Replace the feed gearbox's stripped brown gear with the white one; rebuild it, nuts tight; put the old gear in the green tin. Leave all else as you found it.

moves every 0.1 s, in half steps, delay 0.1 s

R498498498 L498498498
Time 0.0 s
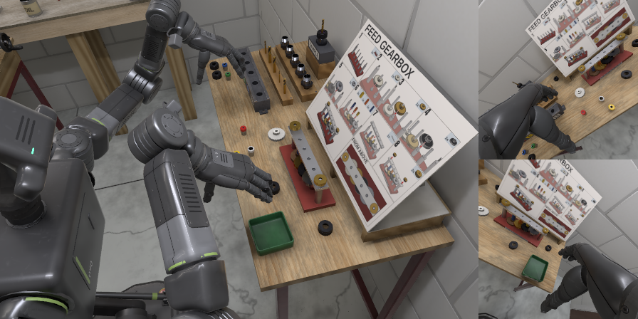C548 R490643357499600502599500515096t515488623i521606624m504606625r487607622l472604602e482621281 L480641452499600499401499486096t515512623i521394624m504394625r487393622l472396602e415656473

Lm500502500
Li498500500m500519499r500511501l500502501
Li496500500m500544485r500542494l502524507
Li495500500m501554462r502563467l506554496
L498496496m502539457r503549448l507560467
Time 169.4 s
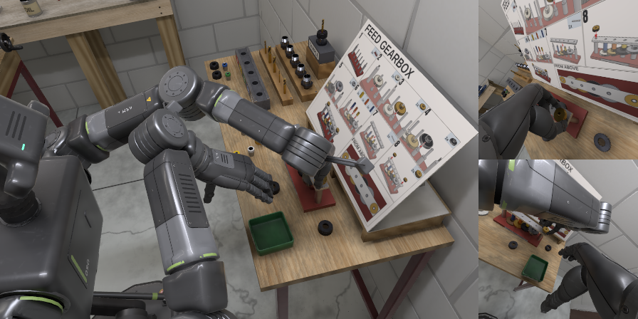C548 R490643356499600502599501515096t515488623i521606624m504606625r487607622l472604602e481619280 L539667383500600499463499407013t515473624i515435626m507455563r490458556l478458551e464618406

L498494498
hold
hold
hold
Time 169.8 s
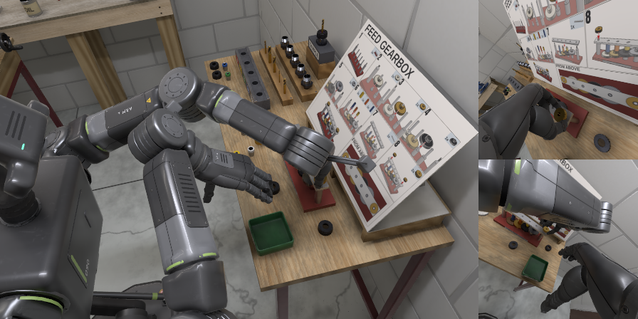C548 R490643357499600502599500515096t515488623i521606624m504606625r487607622l472604602e481619280 L539666383500600499466499406013t515473624i515435626m507455563r490458556l478458551e464618406

hold
L496492500
L496488500
L498482498500504500500
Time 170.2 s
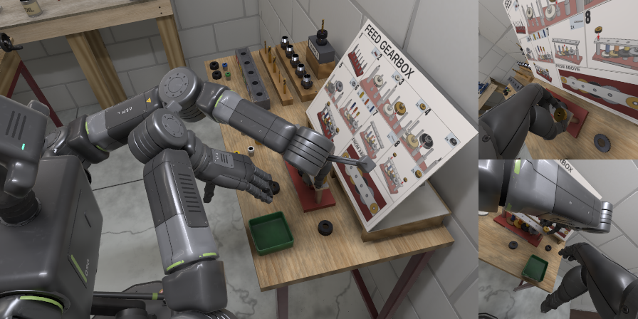C548 R490643357499600502599500515096t515488623i521606624m504606625r487607622l472604602e481619280 L539666383500600499466499406013t515473624i515435626m507455563r490458556l478458551e464617406

L498482498500510500500
L496480500500520500500
L496482502500534500500
L498486502500552500500e484482549
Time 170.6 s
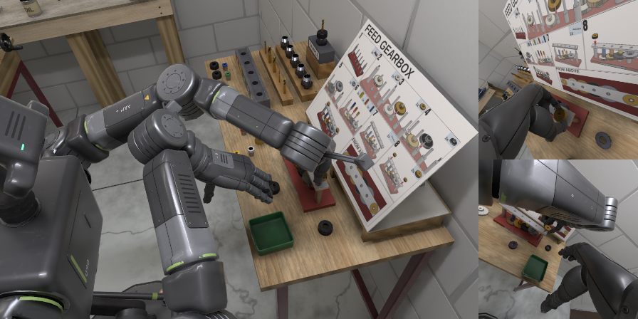C548 R490643356499600502599500515096t515488623i521606624m504606625r487607622l472604602e481619280 L539663383500600499461499408013t515473624i515435626m507455563r490458556l478458551e463616408

L498492502500568500500e479486566
L498494502498578500500e478498578
L498492500498582498500e476506580
L496496500498582498500e478514574
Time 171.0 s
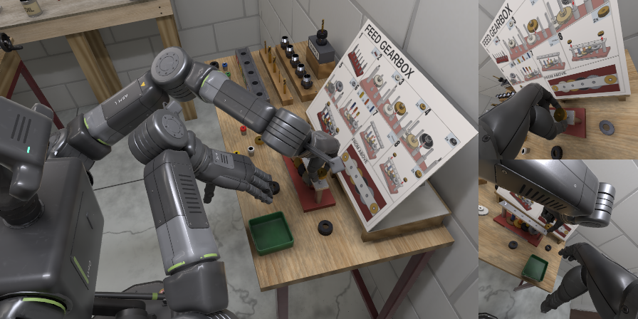C548 R490643356499600502599501515096t515488623i521606624m504606625r487607622l472604602e481620280 L539661382499600499422499438013t515473624i515435626m507455563r490458556l478458551e458613421

L496498500500584500500
L500494500500576500500
L500496500498568500500
L500496500498556500500
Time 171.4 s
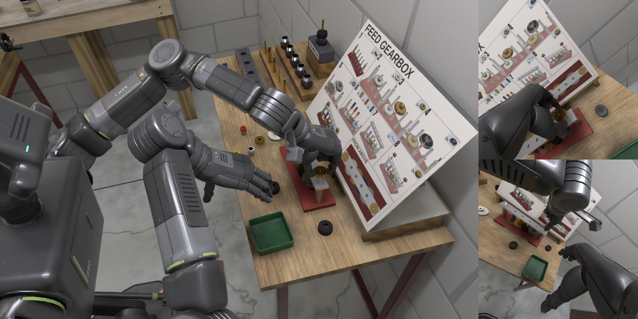C548 R490643357499600502599500515096t515488623i521606624m504606625r487607622l472604602e481620280 L538661381499600500400499492013t515473624i515435626m507455563r490458556l478458551e454617435

L498496500500542498500
L494494500500524498500e497506510
L490494501500512500500
L484492503500510500500
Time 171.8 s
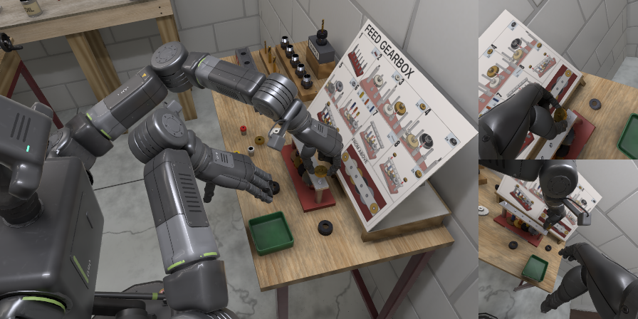C548 R490643357499600502599501515096t515488623i521606624m504606625r487607622l472604602e481620280 L537661381499600500403499524013t515473624i515435626m507455563r490458556l478458551e453621440

L478492504500512500500
L470492504498516500500
L462494505500520500500
L456498504500524500500
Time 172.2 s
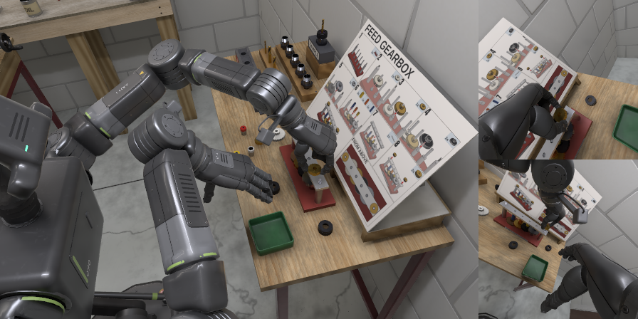C548 R490643357499600502599500515096t515488623i521606624m504606625r487607622l472604602e481619280 L533659381499600499406500533013t515473624i515435626m507455563r490458556l478458551e450622443

L454498500500526500500
L452500500500522502500
L452502498500518502500e480502524
L452510496
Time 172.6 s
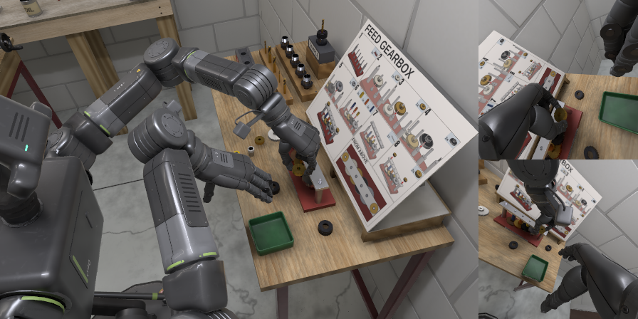C548 R490643357499600502599501515096t515488623i521606624m504606625r487607622l472604602e481619280 L523659382499600500413499549013t515473624i515435626m507455563r490458556l478458551e446624450

L452516496
L458526497
L466530497
L476538498
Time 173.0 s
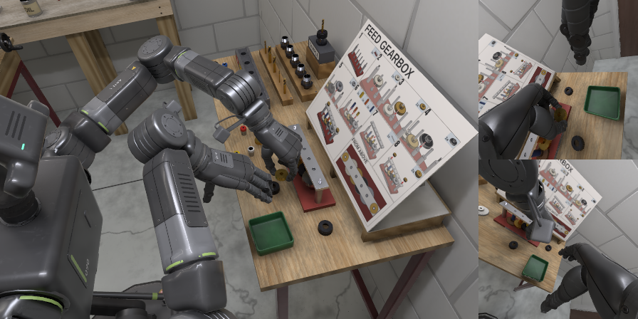C548 R490643357499600502599500515096t515488623i521606624m504606625r487607622l472604602e481619280 L514662381499600500415499553013t515473624i515435626m507455563r490458556l478458551e441625455

L486542499
L494546500
L498546498
L498546498e502514502
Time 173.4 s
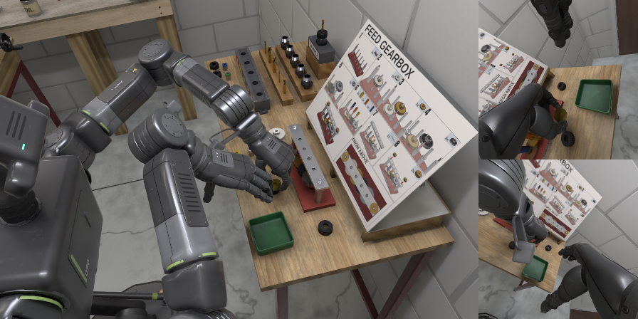C548 R490643357499600502599500515096t515488623i521606624m504606625r487607622l472604602e481619280 L510673381499600500415499553013t515473624i515435626m507455563r490458556l478458551e440629457

L498544498
L498540498
L498534498
L498528500
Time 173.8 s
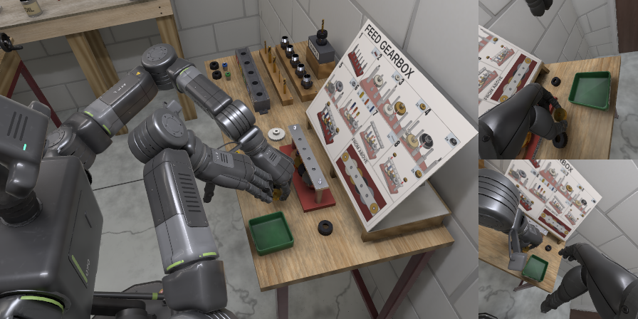C548 R490643357499600502599500515096t515488623i521606624m504606625r487607622l472604602e481619280 L510683381499600500415499553013t515473624i515435626m507455563r490458556l478458551e440633458

L498522498
L498514498
L500506498
hold
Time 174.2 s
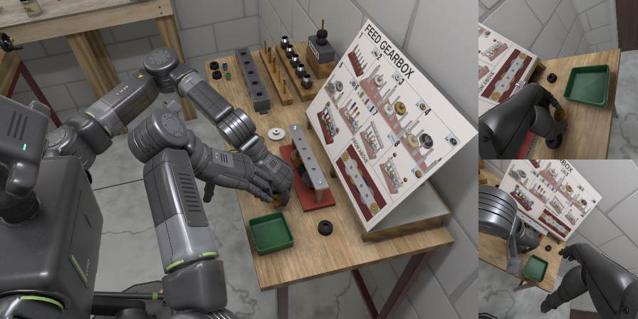C548 R490643357499600502599500515096t515488623i521606624m504606625r487607622l472604602e481619280 L510688381499600500415499553013t515473624i515435626m507455563r490458556l478458551e440635458

hold
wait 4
L500496496
hold
hold
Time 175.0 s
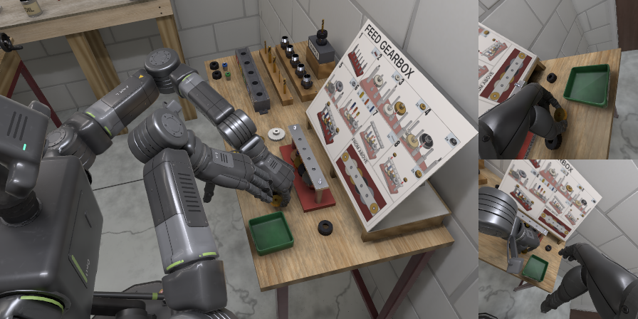C548 R490643357499600502599500515096t515488623i521606624m504606625r487607622l472604602e481619280 L510688381499600500415499553013t515473624i515435626m507455563r490458556l478458551e441636458

L498498498
hold
L498500500
L498502500
L498502498
L498502496
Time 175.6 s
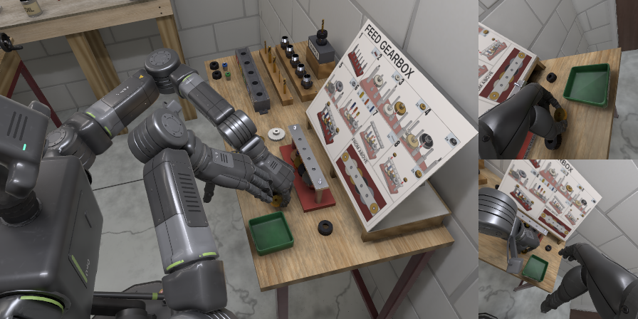C548 R490643357499600502599500515096t515488623i521606624m504606625r487607622l472604602e481619280 L510689381499600500415499553013t515473624i515435626m507455563r490458556l478458551e441636458

L498502496
L498502498
hold
L498500498
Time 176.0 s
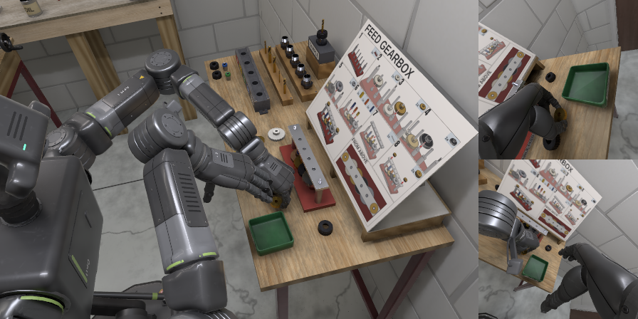C548 R490643357499600502599500515096t515488623i521606624m504606625r487607622l472604602e481619280 L510690381498600500415499553013t515473624i515435626m507455563r490458556l478458551e441636458

L498502498
L498502498
L500500498
L500500498
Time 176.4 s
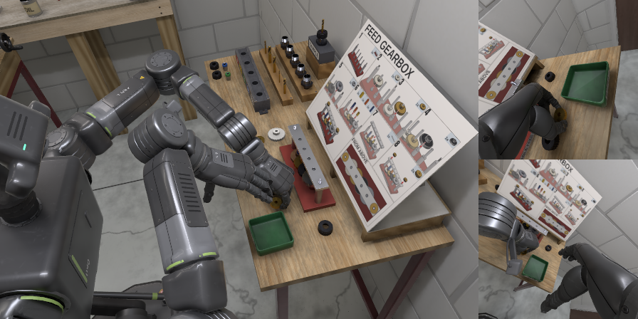C548 R490643357499600502599500515096t515488623i521606624m504606625r487607622l472604602e481619280 L510691381499600500415499553013t515473624i515435626m507455563r490458556l478458551e441637458

L498500498
L498502498
hold
L498498498
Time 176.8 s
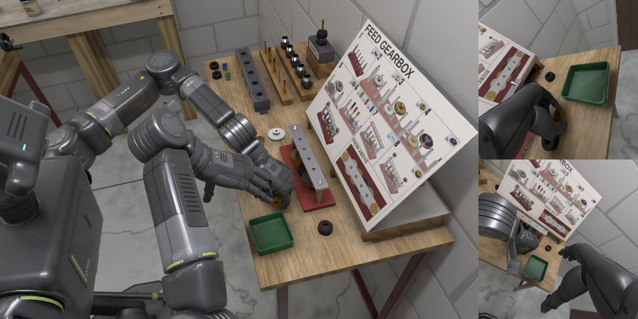C548 R490643357499600502599500515096t515488623i521606624m504606625r487607622l472604602e481619280 L510691381499600500415499553013t515473624i515436625m507455563r490458556l478458551e441637458

Lt500486496i502514496r500499499
hold
hold
hold
hold
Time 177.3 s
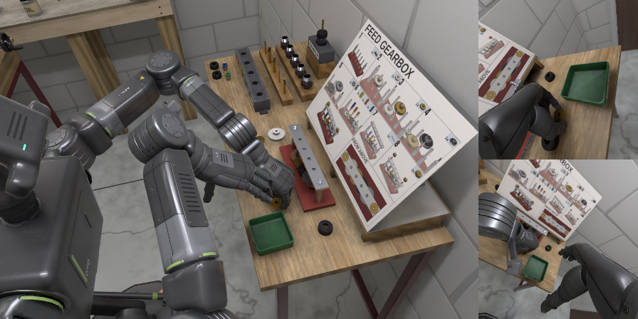C548 R490643357499600502599501515096t515488623i521606624m504606625r487607622l472604602e481619280 L510691381499600500415499553013t514473624i515436625m507455563r490457556l478458551e441637458

Lt501490498i502510498
Lt500497499i500503499
Lt500501500i500499500
Lt500501500i500499500
Lt500501500i500498500
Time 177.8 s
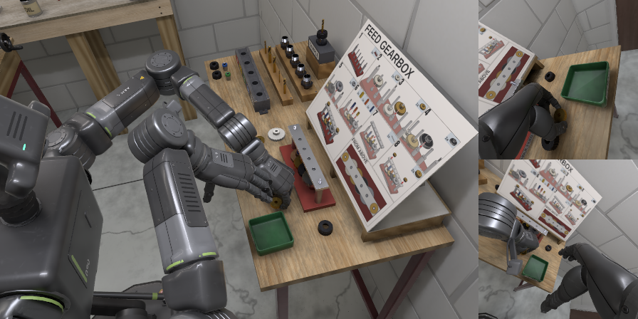C548 R490643357499600502599500515096t515488623i521606624m504606625r487607622l472604602e481619280 L510691381499600500415499553015t514475624i515435625m507455563r490457556l478458551e441637458

Lt500502500i500497500
Lt501505500i500492500m500501502r500501502l500501501
Li500491500m500501506r500501504l501502503
Lt501502500i500492500m500502507r500502507l501502506
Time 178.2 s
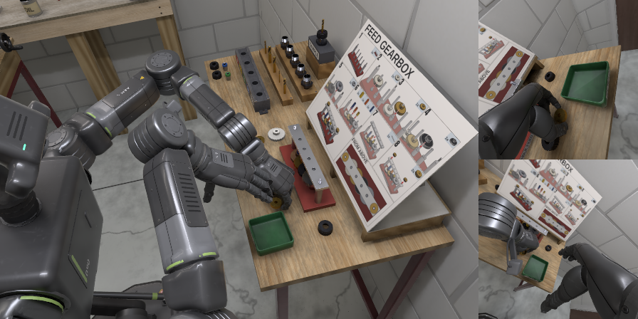C548 R490643357499600502599500515096t515488623i521606624m504606625r487607622l472604602e481619280 L510691381499600500415499553021t514479624i515430625m507456564r490458557l478459552e441637458

Li500495500m499500506l500500504
Lm499499505r500500502l500500502
L498496498m500499504r500500502l500500502
L498494498i499500500r500500502
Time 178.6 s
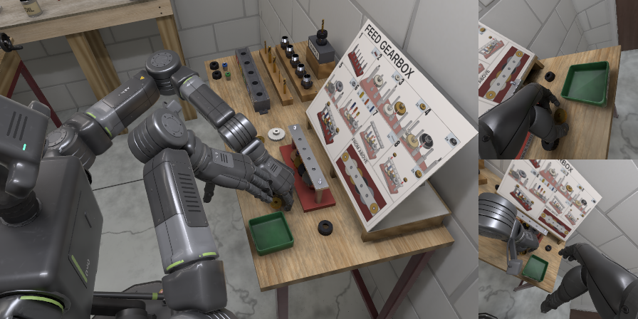C548 R490643357499600502599500515096t515488623i521606624m504606625r487607622l472604602e481619280 L510691381499600500415499553025t515480624i515424625m506456572r490459562l478460557e441637458

L498490500i500502500m500500501
L498484500i500503500r500500502l500500501
L498474500
L498462498500498500500i500502500l501501501
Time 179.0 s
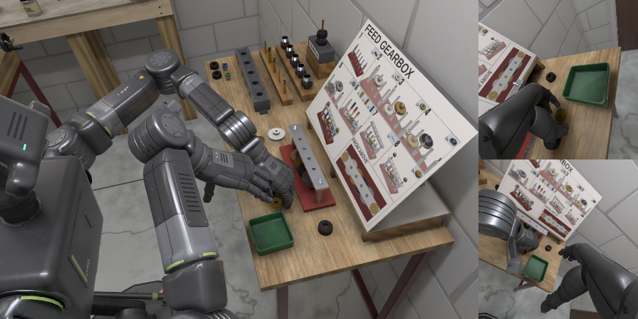C548 R490643357499600502599500515096t515488623i521606624m504606625r487607622l472604602e481619280 L510689381499600500415499553024t515480624i515425625m506456574r490459565l478460559e441636458

L498450498
L498442498500498500500
L496428502500496500500
L495422512500496500500e490466501
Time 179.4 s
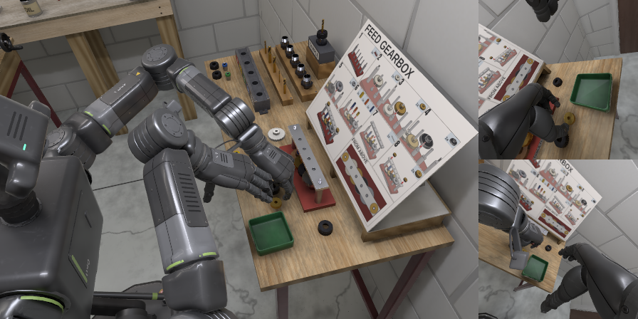C548 R490643357499600502599500515096t515488623i521606624m504606625r487607622l472604602e481619280 L510678381499600499414499551024t515480624i515426625m506456574r490460566l479461559e440633458

L497422532500496500500e479468510
L498438550502494500500
L499458566
L500482578500496500500
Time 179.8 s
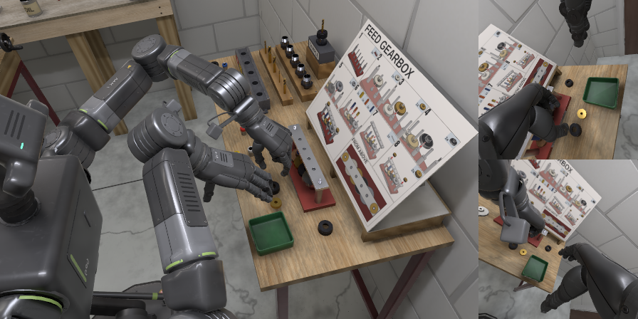C548 R490643357499600502599500515096t515488623i521606624m504606625r487607622l472604602e481619280 L510664390499600500412499548024t515480624i515426625m506456574r490460566l479461559e436627460

L501488582500496500500
L501490582500496500500
L502490580500496500500e466506523
L502492578500494500500
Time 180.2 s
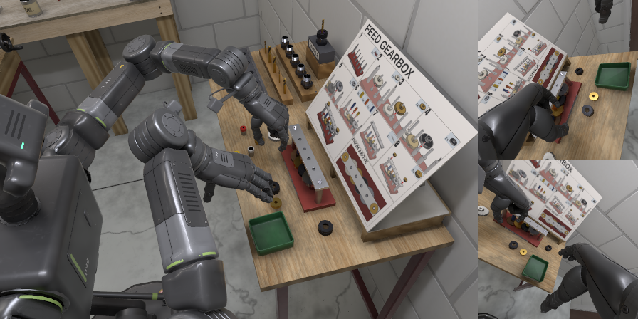C548 R490643357499600502599501515096t515488623i521606624m504606625r487607622l472604602e481619280 L510662405499600499411500546024t515480624i515426625m506456574r490460566l479461559e427629466

L500492580502494500500
L501494584502496500500
L499494582500496500500
L498494580500496500500
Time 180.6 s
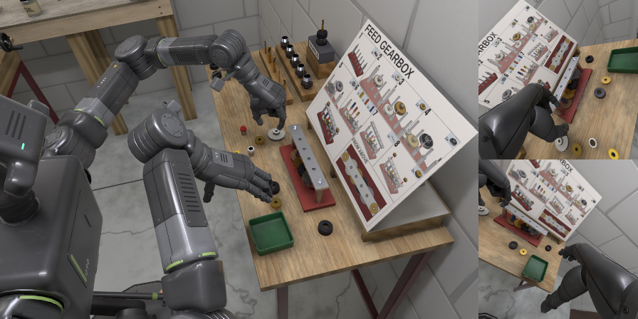C548 R490643357499600502599500515096t515488623i521606624m504606625r487607622l472604602e481619280 L510661426499600500409499542024t515480624i515426625m506456574r490460566l479461559e420631470

L498494576500496500500
L498494574500496500500e483500509
L499494568502496500500
L501492560502496500500
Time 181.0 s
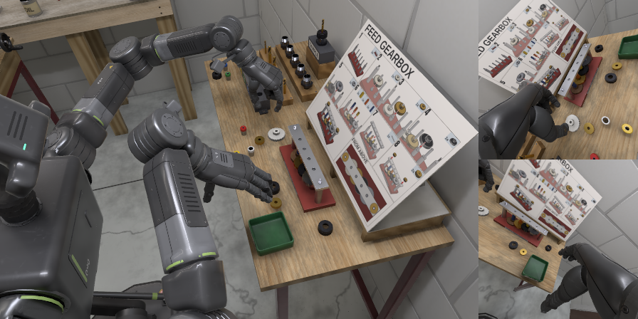C548 R490643357499600502599500515096t515488623i521606624m504606625r487607622l472604602e481619280 L509660440499600499408500540024t515480624i515426625m506456574r490460566l479461559e415633472

L500490546
L499492534500498500500
L500494522
L499496512
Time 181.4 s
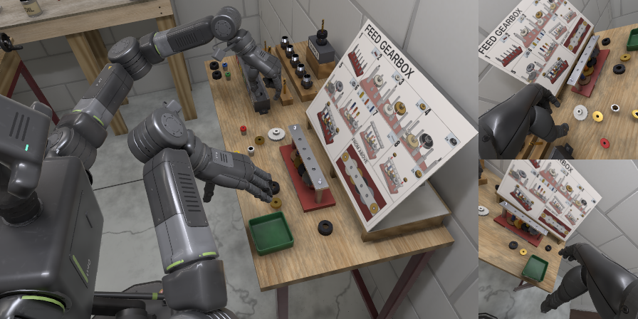C548 R490643357499600502599500515096t515488623i521606624m504606625r487607622l472604602e481620280 L509659452499600499407500538024t515480624i515426625m506456574r490460566l479461559e414634473

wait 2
L498498498
hold
Ri501500500r500489501l500498501
Ri502500500m501500500r500458494l502476507
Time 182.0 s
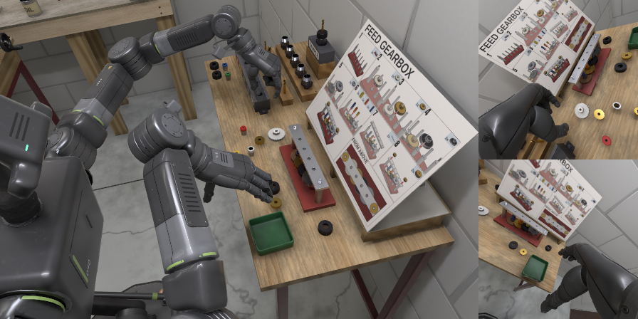C548 R490643357499600502599500515096t515488623i521606624m504606625r487607622l472604602e481620280 L509659454499600499407499538024t515480624i515426625m506456574r490460566l479461559e413634473

Ri502500500m502500500r502437467l506446496
Rm502500500r503452448l507440467
Rl505464455
Rl501491467
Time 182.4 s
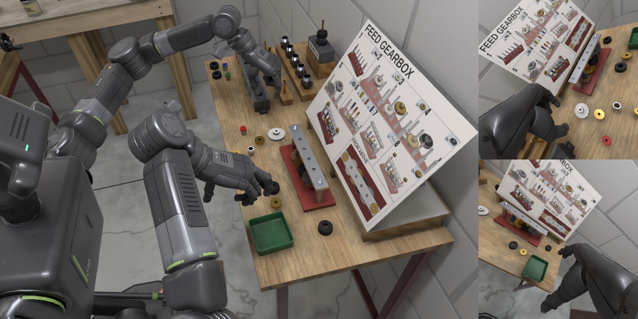C548 R490643357499600502599500515096t515488623i523605624m506606625r489542589l477547595e481620280 L509659454499600499407499538024t515480624i515426625m506456574r490460566l479461559e413634473

Rl500501486
Ri500498501r500500495l500501495
R500498500t500506501i500491501m500494500l500501497
R502500506t500511501i500486501m500488500e496488502
